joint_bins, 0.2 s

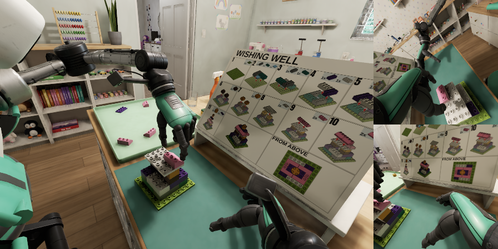R joints 93 109 -84 126 -52 33 -171, 463 -292 63, 0 70 -72, 100 0 0, 96, tips 15 -12 123, 21 106 124, 4 106 125, -13 107 122, -28 104 102. L joints 123 22 -90 101 114 -57 -14, 444 -118 133, -2 0 -100, 3 100 0, 39, tips 15 -10 124, 15 -84 125, 6 -44 74, -10 -40 65, -21 -39 59. Torso joints 101. Camera 222 -382 393, 63 62 -48, 72 -70 4

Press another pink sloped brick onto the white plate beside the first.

128 128 128 128 128 128 128 255 128 128 128 128 128 128 128 128 128 128 128 128 128 128 128 131 132 126 133 124 130 137 102 128 128 128 128 128 128 128 128 128 128 127 129 128 128 128 128
